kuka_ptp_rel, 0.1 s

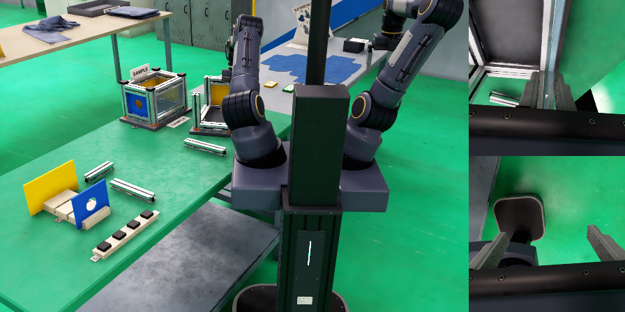R joints -14 -6 -12 106 -22 82 5, 333 -296 351, 0 0 -100, 0 -100 0, 110. L joints -14 62 -36 57 8 80 -17, 568 246 135, -27 4 -96, -14 -99 0, 20. Torso joints 595. Base. Camera -1280 176 888, 87 3 -49, 4 -100 0

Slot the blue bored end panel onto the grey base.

L: PTP_REL {A1 -0.10, A2 -0.23, A3 -0.04, A4 -0.11, A5 -0.06, A6 0.34, A7 0.02}
